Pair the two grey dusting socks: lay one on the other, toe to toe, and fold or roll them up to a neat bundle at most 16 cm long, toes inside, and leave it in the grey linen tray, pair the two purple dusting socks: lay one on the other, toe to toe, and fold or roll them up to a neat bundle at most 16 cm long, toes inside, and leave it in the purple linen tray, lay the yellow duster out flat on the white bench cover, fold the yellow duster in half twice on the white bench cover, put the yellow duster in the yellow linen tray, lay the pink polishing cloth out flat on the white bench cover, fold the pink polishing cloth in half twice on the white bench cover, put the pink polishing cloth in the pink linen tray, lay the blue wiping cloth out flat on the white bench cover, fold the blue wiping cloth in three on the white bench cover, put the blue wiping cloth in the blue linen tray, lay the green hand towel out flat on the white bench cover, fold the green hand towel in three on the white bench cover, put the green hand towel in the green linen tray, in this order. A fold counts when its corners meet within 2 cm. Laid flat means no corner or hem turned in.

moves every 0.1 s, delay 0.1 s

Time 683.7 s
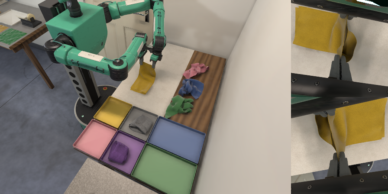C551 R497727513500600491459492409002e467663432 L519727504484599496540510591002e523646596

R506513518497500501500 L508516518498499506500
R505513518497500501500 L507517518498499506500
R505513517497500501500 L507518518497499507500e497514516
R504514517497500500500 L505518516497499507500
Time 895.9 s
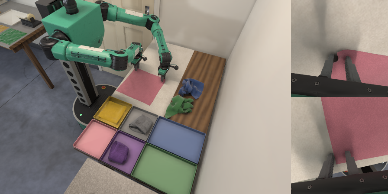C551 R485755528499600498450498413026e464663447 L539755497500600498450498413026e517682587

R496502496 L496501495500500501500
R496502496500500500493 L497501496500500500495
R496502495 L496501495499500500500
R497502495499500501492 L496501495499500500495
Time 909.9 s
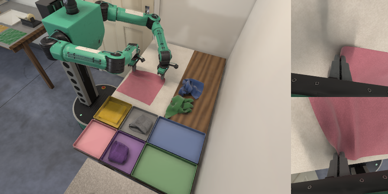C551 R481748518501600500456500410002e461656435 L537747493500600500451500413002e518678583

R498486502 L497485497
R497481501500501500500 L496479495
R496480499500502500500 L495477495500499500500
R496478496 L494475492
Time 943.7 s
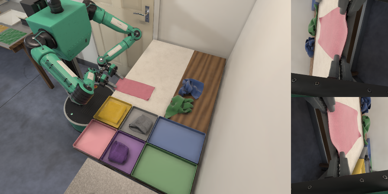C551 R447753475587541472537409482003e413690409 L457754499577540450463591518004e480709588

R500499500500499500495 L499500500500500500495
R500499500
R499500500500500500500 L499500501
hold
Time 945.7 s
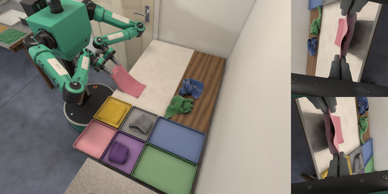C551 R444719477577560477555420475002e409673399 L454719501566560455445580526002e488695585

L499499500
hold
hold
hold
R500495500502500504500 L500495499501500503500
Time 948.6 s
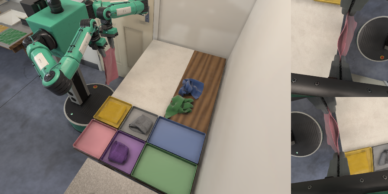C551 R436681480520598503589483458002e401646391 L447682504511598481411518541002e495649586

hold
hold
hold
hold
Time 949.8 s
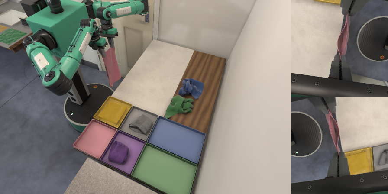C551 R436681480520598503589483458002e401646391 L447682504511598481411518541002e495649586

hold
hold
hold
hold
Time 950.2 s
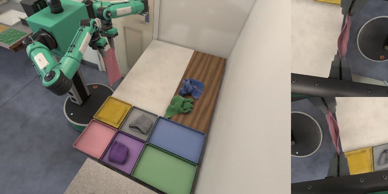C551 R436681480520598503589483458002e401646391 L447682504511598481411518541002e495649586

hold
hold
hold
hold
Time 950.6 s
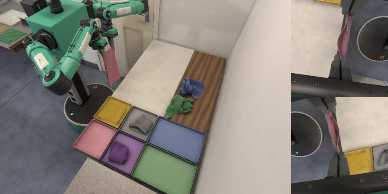C551 R436681480520598503589483458002e401646391 L447682504511598481411518541002e495649586

hold
hold
hold
hold
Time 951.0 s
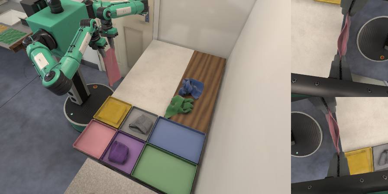C551 R436681480520598503589483458002e401646391 L447682504511598481411518541002e495649586

hold
hold
hold
hold
R499509501501500500500 L499508501501500501500
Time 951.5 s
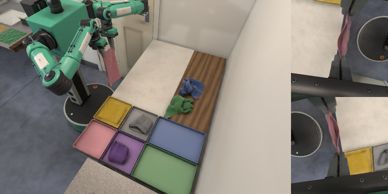C551 R436681480520598503589483458002e401646391 L447682504511598481411518541002e495649586

R500518501 L499517501
R500524500501500501500 L500523500
R500525500 L501524499500500501500
R502525498500500502500 L503525498501500502500
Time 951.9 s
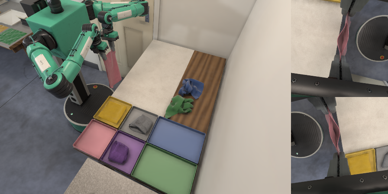C551 R437689480519598505589484457002e401650390 L447689503510598482411517542002e496653586

R505525497 L505525497
R510524495501500502500 L509525495501500502500
R514523493502500502500 L513524493501500502500
R518521491502500503500 L518522492501500503500
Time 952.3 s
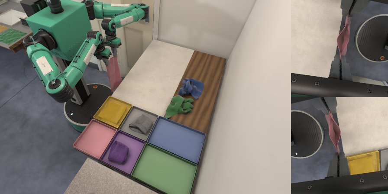C551 R440700479516598505590487457002e400658390 L450700502507598484410513542002e496660587

R522520489501500503500 L522519490501500503500
R525519488501500503500 L525518489501500503500
R528518487502500503500 L526517488501500503500
R529516487502500503500 L528516487501500503500
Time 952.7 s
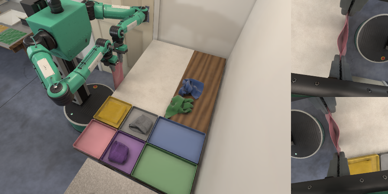C551 R450708474511599508590493457002e399664389 L460709497502599485410508542002e495666589

R529515488501500503500 L529516487501500503500
R529515488501500503500 L530516487502500503500
R529515488502500502500e506505505 L530515486502500503500e500504492
R530515486502500503500 L530516486501500503500
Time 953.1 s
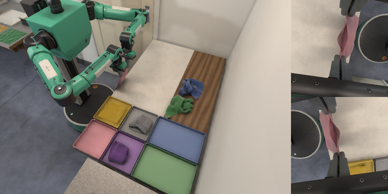C551 R462715468506599510590499457002e400668391 L473716491497599488410502543002e495670589

R529516486502500503500 L528516486501500503500
R529517486501500503500 L528516487501500503500
R527517486501500503500 L528516487502500504500
R527516486502500503500 L528516488502500504500
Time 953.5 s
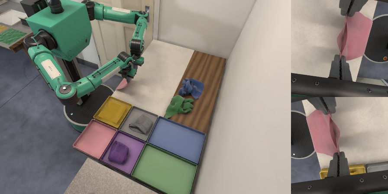C551 R477724462500599513590505458002e405671395 L487724485490599491410495543002e494674583

R527515486502501503500 L527516488501500503500
R526515487501500503500 L526516488501499502500
R526516487501500503500 L526516488501499503500
R524515488501500502500 L525515488501500503500e497503477
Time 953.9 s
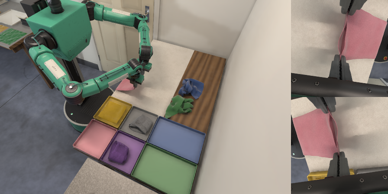C551 R488731456495599516590511458002e410675400 L499731480485599493410489542002e493677576

R523514489501500502500 L523514487501500502500
R522513489501500502500 L522512488501500501500
R521512490 L521512490501500501500
R520510491500500501500 L520511491501500501500
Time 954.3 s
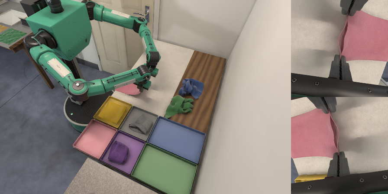C551 R497736451492598517590515458002e414676405 L507737475482598494410486542002e492677569

R518509492500500502500 L519511491501500501500
R517508492 L518509492501500501500
R515507493501500501500 L515508493500500501500
R508504496 L508504496
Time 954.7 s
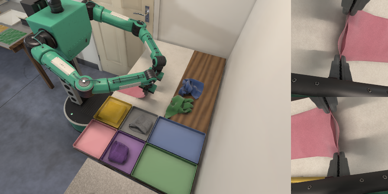C551 R505740448490598518589517458002e420678412 L516741471480598496411483542002e490679560

L502501499500500500500
R499499500 L499498501
hold
hold
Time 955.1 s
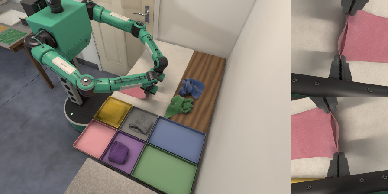C551 R506741447489598519589518458002e422678415 L517742471479598496411483542002e489679558

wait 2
R501499500 L501499499
R504499498 L503498498
R505499498 L505498497
R504498498 L504498498
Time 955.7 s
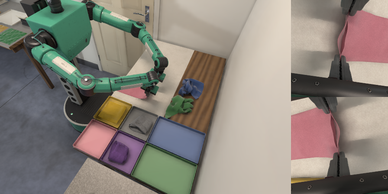C551 R507741447489598519589518458002e422678416 L518742470479598496411483542002e489679556

R499493501499500498500e501495499 L499494500499500498500
R494488503498500497500e496493491 L493489503499500497500
R489485505498500496500e492494485 L490485505498500496500e506493514
R487484506498501496500 L488483506498500496500
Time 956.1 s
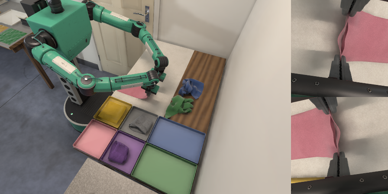C551 R508739446492598517589515458002e422676414 L518740470481598495411485542002e490678557

R486482506498501495500 L486481507497500495500
R484481507498500494500 L483481507497500494500
R481482508497499493500 L481482509497500493500
R479483510496500492500 L478483511496500492500
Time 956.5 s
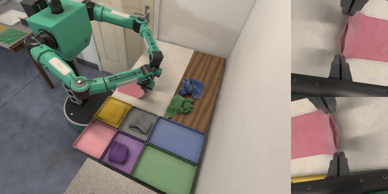C551 R502732449499599514590507457002e416673406 L513733472489599491410494542002e493675567

R477484512496500491500 L476485512495500491500
R476486513495500490500 L475487513495500490500
R474489513495500489500 L473489513495500489500
R473491513495500488500e483494485 L472492513495500489500
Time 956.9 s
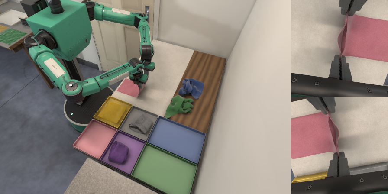C551 R492726454515599506590490457002e407671396 L502726477505599484410511542002e494673581

R472494513494500488500 L471494513495500488500
R471496514494500488500 L471497512494500488500
R471501515495500489500 L472500513494500489500
R472503514495500489500 L473503514495500489500
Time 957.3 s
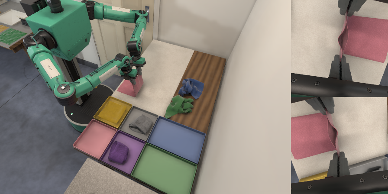C551 R480724460532595498586470459002e400670391 L490725483522595476413530540002e494673588

R474507512495500490500 L475507513495500489500
R476509511495500490500 L476510512495500490500
R478511510495499491500 L479511511496500491500
R481512509496500491500 L481511510497500491500e499508501
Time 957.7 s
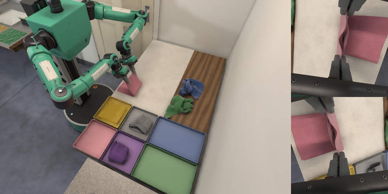C551 R470727464546589492581455461002e397674389 L480728488535588469419546537002e493677592

R483512508496500493500e498511501 L483511508497500492500
R485510507497500493500e499509501 L485510506497500493500
R487509507497500494500 L486510506497500494500
R488509505497500495500 L488510506498500495500
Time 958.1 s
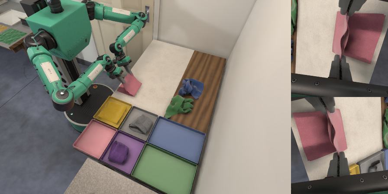C551 R464731467554583488576446464002e396677390 L475732490544583466424555535002e493679592

R494504503
L498501501499500499500
R499500501
L499500501
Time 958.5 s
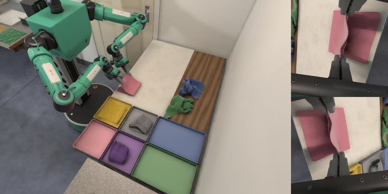C551 R461734468558581486573442465002e396680390 L472735492548580464427559534002e492683592

hold
hold
hold
R496504502499500497500 L495504502499500498500
R492509503498500495500 L492509504498500495500
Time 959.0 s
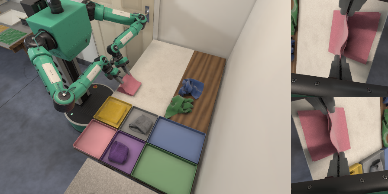C551 R461734469558581486573442465002e396680390 L472735492548580464427559534002e492683592

R488516505497500493500 L488515506497500493500
R487520506496500492500 L488518506496500492500
R488522507496500492500 L488522506496500492500
R490522506496500492500 L489522504497500492500
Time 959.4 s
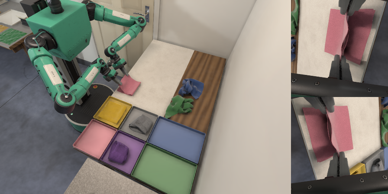C551 R457740470564575483568434468002e395687392 L468741494554574461432566531002e490689591

R492519504497500493500 L491520503497500493500
R494515503498500495514 L494516502497500495514
R497507501499500497508 L498508501499500497508
R500500500499500499516 L501500500500500499506e501496499
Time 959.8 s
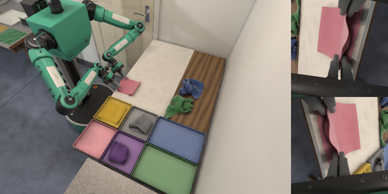C551 R454748472571567480561427471006e394695394 L464749495561567458439574528016e487697591

R502496499 L503496499
R503495499500500500508 L503495498500500500520
R503495498 L503495498
R503495498 L502494499
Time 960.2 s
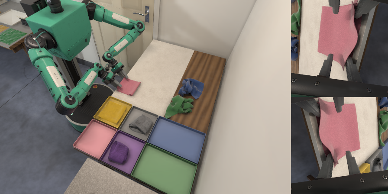C551 R455748472572566480560426471030e394694395 L465749495562566458440574528030e487696590

L501496500
L500498500
hold
hold
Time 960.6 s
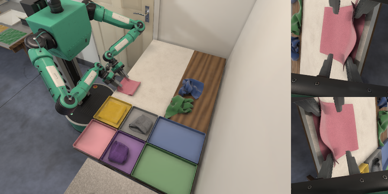C551 R456747471572566480560426471030e394693394 L466748494562566458440575528030e487695590

R498499501 L498499501
R495500502 L495500503
R491500504e502500501 L491500505
R488499505501500502500 L488500507501500502500
R487498506502500504500 L487498507501500504500
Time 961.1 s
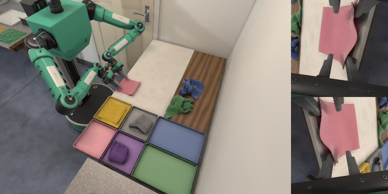C551 R453747472571567480561427471030e394694394 L463748496561567458439574529030e487696590

R488496506502500506500 L487496506503500506500
R489493506503500508500 L488493504504500508500
R493487505505500510500 L492488502505500510500
R498484502506500512500 L497484501505500512500e507482502
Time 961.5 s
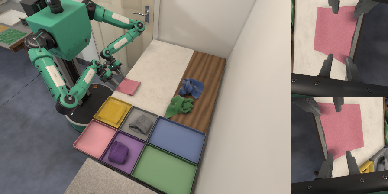C551 R449745474565574483567433468030e394693394 L459746498555574461432567532030e487696590

R503482499506500513500 L503482499506500513500
R506483497506500512500 L507483498506500512500
R504489498504500508500 L505489498504500508500
R501495499 L501495499
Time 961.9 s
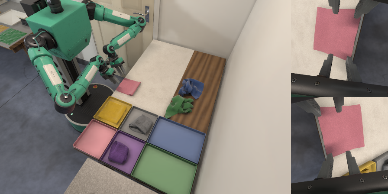C551 R451738474551585489577449463030e395686392 L461739497541585467422551536030e490688591

hold
hold
R505502498503500506500 L505503498503500506500
R511506494506500512500 L511506495506500512500
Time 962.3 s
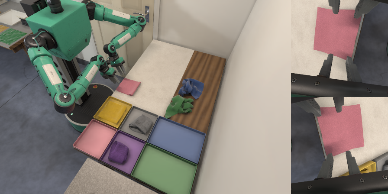C551 R451738474549586490579451463030e395685391 L461739497539586468421549537030e490687591

R516509491507500516500 L517509493507500516500
R516511491508500517500 L518511492508500517500
R517513492509500517500 L518513492508500517500
R517516492509500517500e507499504 L517515492508500517500
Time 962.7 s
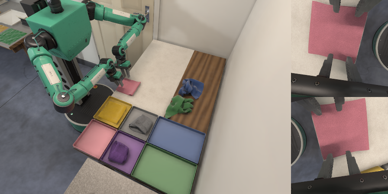C551 R458743470525597502588478458030e395683391 L469744493515597480412522541030e491685592

R515518493508500515500 L515518494507500516500
R512518495506500513500 L512518495505500513500
R508517497504500509500 L507516497504500509500
R504514499 L504513498
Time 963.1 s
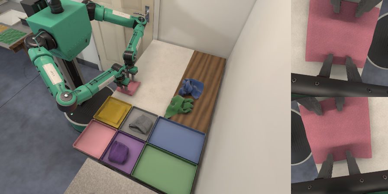C551 R464750467507599510590498457030e398684393 L474751491497599487409503542030e491687590

R501508499500500501500 L501508499
R500503500 L500503500500500500500
R501501499 L501500499
R504500498 L503500498
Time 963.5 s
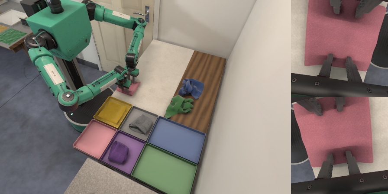C551 R465753467505599511590500457030e399686394 L475754490495599489409500542030e490689588

R505499497 L505500497e501497496
R505498497 L505500497
R504499498 L504500498
R503498499 L503499499
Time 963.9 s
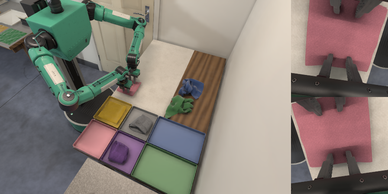C551 R467753466505599511590500457030e399685394 L477754489495599489409500542030e491688587

R502493499 L501495500
R501486499 L501488500
R505477498499500498500 L505479498499500498500
R509473497499500496500 L509474496498500496500
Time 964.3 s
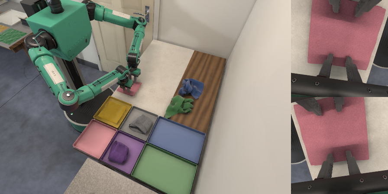C551 R468750465505599511590500457030e400684394 L478751489495599489409500542030e491687587

R507481497 L506481498
L502492500
hold
hold
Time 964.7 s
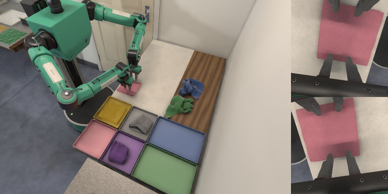C551 R471744464508599510590497457030e400681393 L481745488498599487409504542030e492683587

R513497494498500497500 L514497493499500497500
R527496488497500495500e509494505 L529496486498500495500
R537499483497500494500e512494508 L539499481497500494500
R539505483497500494500 L541505481497500494500
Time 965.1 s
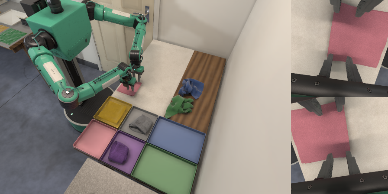C551 R478743461512599507590492457030e402680394 L489744484502599485410508542030e492682585

R534512485498500495500 L535512484498500495500
R526518489 L526517488
R514519493 L514518494499500499500
R505517497 L505516497
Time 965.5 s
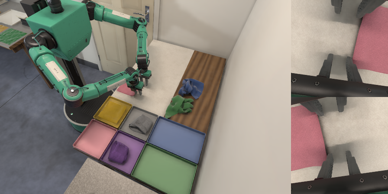C551 R491749455517598506590487458030e406681398 L502750478507598483410514542030e492684580

R499511500 L499511500
R496505501 L496505501
R492502503 L492501504e501499501
R488500504 L487502506
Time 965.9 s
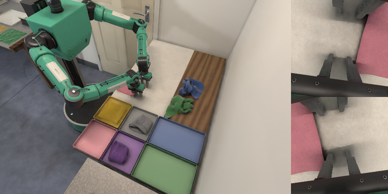C551 R491753455518598505590486458030e406684399 L502754478508598482410515542029e491686579

R486499506 L485501507
R486499507 L484501508
R486500507 L484501508
R487500506e498498498 L484501507
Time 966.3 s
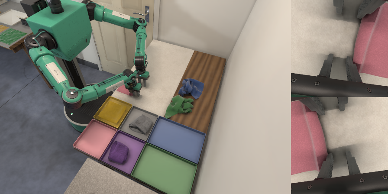C551 R485753457518598505589486458030e403685397 L497754480508598482410515542029e491686582

R488499506 L485501506
R489499506 L488501506
L492501504
hold
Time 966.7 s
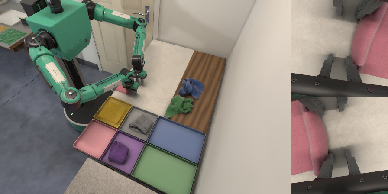C551 R481753459518598505589486458030e402684396 L492754482508598482410515542029e491686584

hold
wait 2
R503496499 L502498499
R506492497 L505494497
R504484497499500499500 L504485497500500499500
